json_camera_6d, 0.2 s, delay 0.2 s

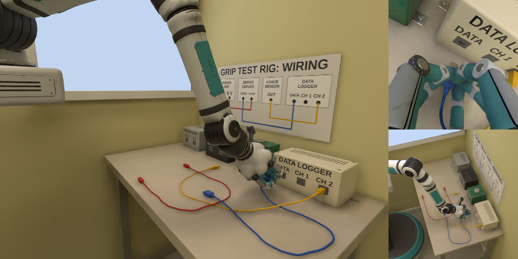R 232 143 637, 65 56 51, 28 45 -85, 9, tips 0 -11 141, 6 -3 138, 7 8 141, -2 15 142, -13 -11 143. Camera 315, 1 -98 -20
{"arm": {"position": [0.232, 0.143, 0.637], "rotation": [0.704, -0.698, -0.134, 0.283, 0.448, -0.848], "gripper": 0.009, "thumb": [0.000, -0.011, 0.141], "index": [0.006, -0.003, 0.138], "middle": [0.007, 0.008, 0.141], "ring": [-0.002, 0.015, 0.142], "little": [-0.013, -0.011, 0.143]}}

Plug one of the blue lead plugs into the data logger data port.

{"arm": {"position": [0.235, 0.144, 0.639], "rotation": [0.705, -0.695, -0.141, 0.263, 0.442, -0.858], "gripper": 0.000, "thumb": [0.000, -0.006, 0.138], "index": [0.000, -0.001, 0.134], "middle": [0.000, -0.001, 0.134], "ring": [0.001, -0.001, 0.133], "little": [0.000, 0.001, 0.133]}}
